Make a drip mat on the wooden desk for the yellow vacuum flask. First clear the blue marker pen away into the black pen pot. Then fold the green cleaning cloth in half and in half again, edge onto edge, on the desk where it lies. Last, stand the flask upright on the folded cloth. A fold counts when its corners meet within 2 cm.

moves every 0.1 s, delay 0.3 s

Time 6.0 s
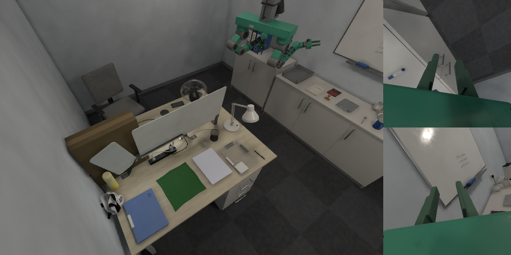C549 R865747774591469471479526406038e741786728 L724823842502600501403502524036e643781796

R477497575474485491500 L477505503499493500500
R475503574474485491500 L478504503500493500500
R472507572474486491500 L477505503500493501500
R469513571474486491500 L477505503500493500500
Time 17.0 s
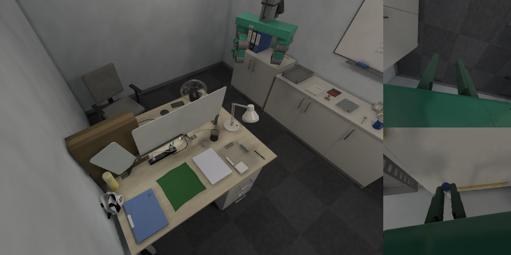C549 R808840861552581528440512579016e743782758 L647838854503600502417504445036e639787759

R491476450483479497500
R491476449483479497500
R490476449483479498500 L500500500
R490476449483479498500
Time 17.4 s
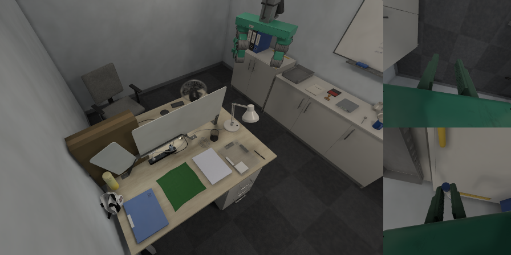C549 R804829841547585525420529553016e738785740 L647838854503600502417504445036e639787759

R491477450483479498500
R491482452483478497500
R491486454483477497500
R492492456482477498500e489506477 Le500499500
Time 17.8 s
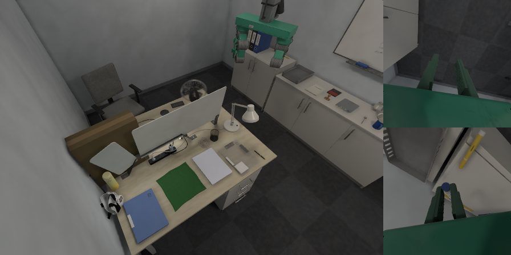C549 R799819820544588518411541518016e733784726 L647838853503600502417504445036e639787759

R493496459482477498500e490509481
R493499461482477497500e489508480 Le500501500
R492500460482476497500e489510479 Le500500500
R493500459481476497500e489513480 Le500498500
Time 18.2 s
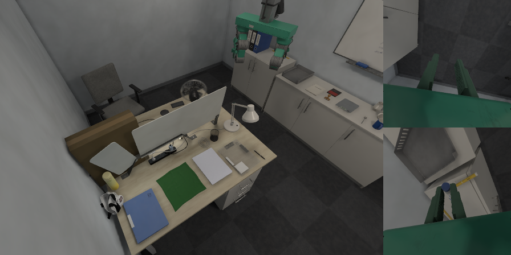C549 R795814801542590511413544478016e727784715 L647838853503600502417504445036e639787759

R493500460481477497500e489514480 Le500498500
R493499460482477497500e489515480 Le500499499
R493499460482476497500e488513478 Le500499500
R494499460481476497500e487511477 Le500500500
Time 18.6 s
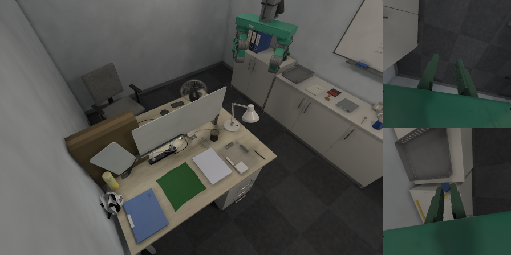C549 R792813785544590503429537440016e723789706 L647838853503600502417504445036e639787759

R494499461482477497500e487508476 Le500500500
R494499463483478498500e486506475 Le500500501
R494499466484479498500e486503475 Le500500499
R496499473487484498500e489502480
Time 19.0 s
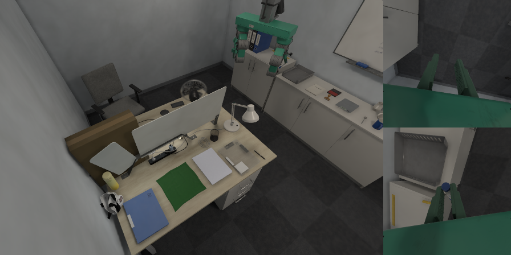C549 R789812769548588496456520413016e717794696 L647838853503600502417504445036e639787758

R497499482491489499500e492501486 Le500502500
R499500491495495499500
hold
hold
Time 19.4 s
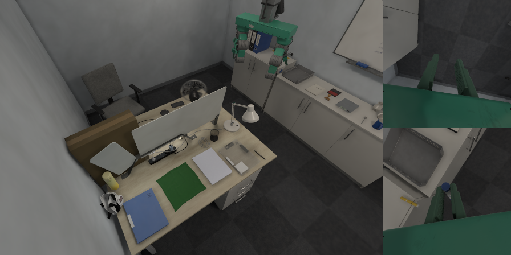C549 R786811756552585492481503402016e711795686 L647838853503600502417504445036e639787758

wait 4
R500499500
hold
hold
hold
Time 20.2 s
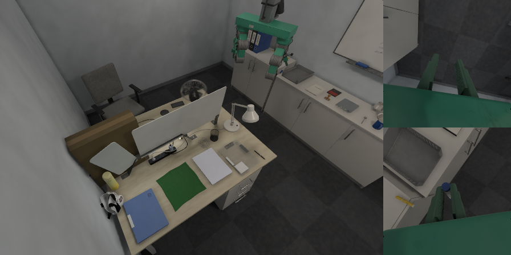C549 R786811755552585491484500401016e711795685 L647838853503600502417504445036e639787758

B499500500
B497498501
B494496503
B490493506
B487490508
